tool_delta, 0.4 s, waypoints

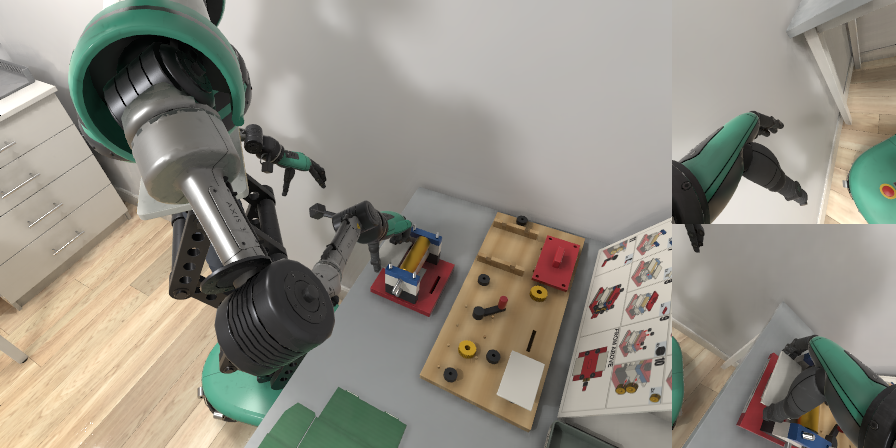R 45 725 604, 11 99 -4, 51 -2 86, 85, tips 15 -3 125, 24 97 125, 6 97 125, -10 43 56, -22 42 51. L -176 835 954, 0 100 0, -97 0 -24, 96, tips 15 12 123, 21 -106 124, 4 -106 125, -13 -107 122, -28 -104 102. Base. Camera 1579, -7 72 69, 100 9 0

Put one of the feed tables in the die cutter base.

R501500504500500500485t500515502i499494501m500493500r500500500l500500500 L500500500
